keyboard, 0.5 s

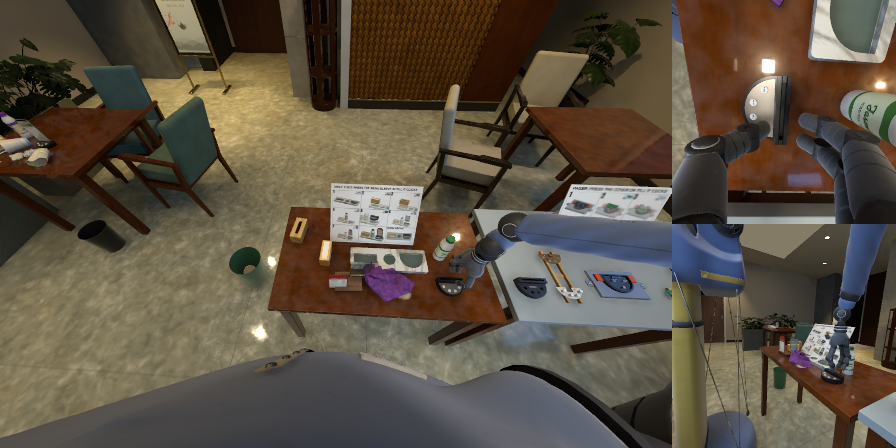R 517 906 396, 0 100 4, 5 -4 100, 36, tips 0 -30 176, 15 29 178, -15 29 178. Base. Camera 1741, 0 80 60, 100 1 0

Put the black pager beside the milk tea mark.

> a3 f28 s4
